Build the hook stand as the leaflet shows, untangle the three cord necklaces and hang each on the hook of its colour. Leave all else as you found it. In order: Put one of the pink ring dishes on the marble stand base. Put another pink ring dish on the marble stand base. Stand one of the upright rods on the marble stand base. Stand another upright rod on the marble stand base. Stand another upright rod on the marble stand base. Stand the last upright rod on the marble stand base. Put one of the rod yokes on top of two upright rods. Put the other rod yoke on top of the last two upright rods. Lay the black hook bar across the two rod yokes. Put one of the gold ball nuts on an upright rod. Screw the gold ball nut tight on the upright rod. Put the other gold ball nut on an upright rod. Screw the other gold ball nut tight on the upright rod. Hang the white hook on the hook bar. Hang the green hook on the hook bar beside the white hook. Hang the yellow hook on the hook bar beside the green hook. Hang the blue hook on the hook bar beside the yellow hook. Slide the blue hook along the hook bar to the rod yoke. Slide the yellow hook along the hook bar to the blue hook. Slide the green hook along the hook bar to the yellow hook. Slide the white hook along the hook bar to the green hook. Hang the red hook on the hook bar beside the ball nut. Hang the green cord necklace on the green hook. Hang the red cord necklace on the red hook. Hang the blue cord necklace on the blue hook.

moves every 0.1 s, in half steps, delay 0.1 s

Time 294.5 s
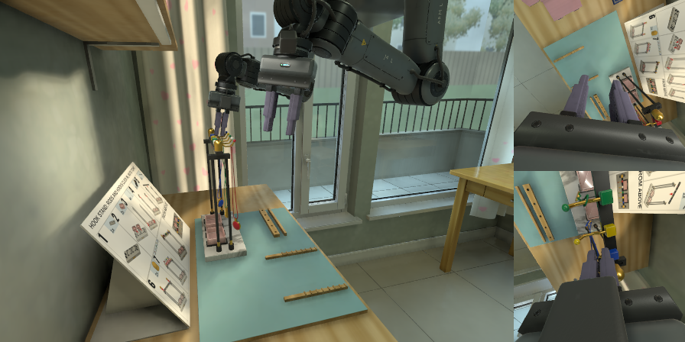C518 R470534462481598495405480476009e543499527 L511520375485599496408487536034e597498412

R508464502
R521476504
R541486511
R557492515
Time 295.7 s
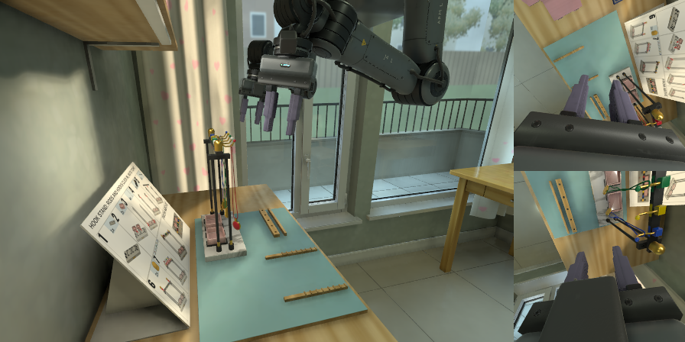C518 R494526468480598495405480476041e551497545 L511520375485599496408487536034e597498412

hold
hold
hold
hold
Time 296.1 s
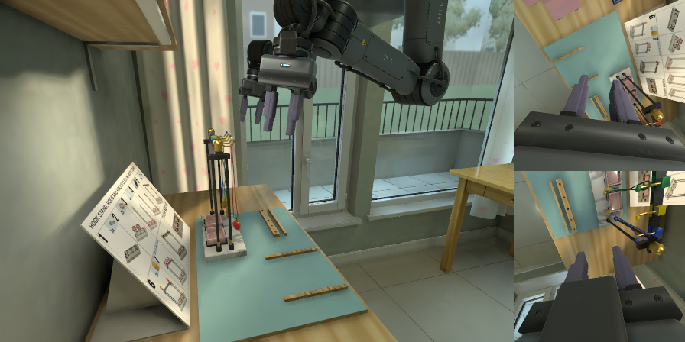C518 R494526468481598495405480476041e552497545 L511520375485599496408487536034e597498412

hold
hold
hold
hold
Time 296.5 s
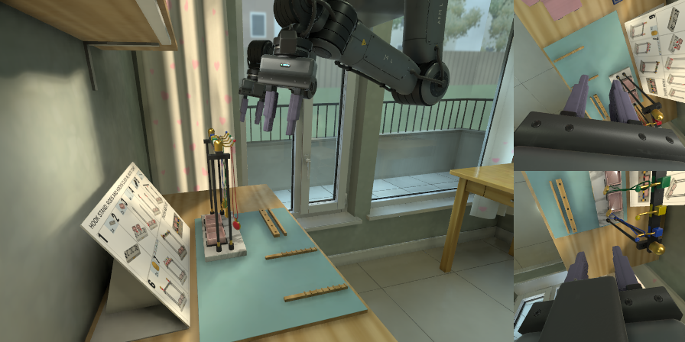C518 R494526468481598495405480476041e552497545 L511520375485599496408487536034e597498412

hold
hold
hold
hold
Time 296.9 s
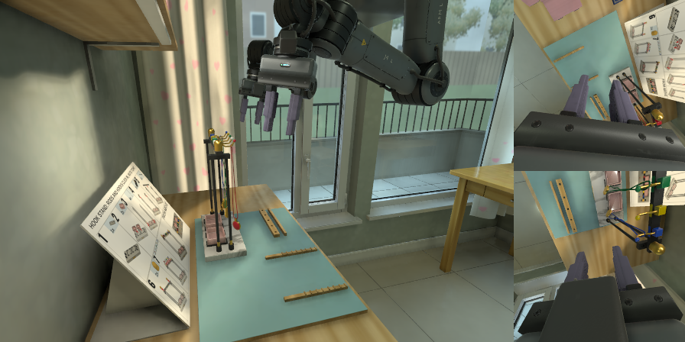C518 R494526468481598495405480476041e552497545 L511520375485599496408487536034e597498412

done
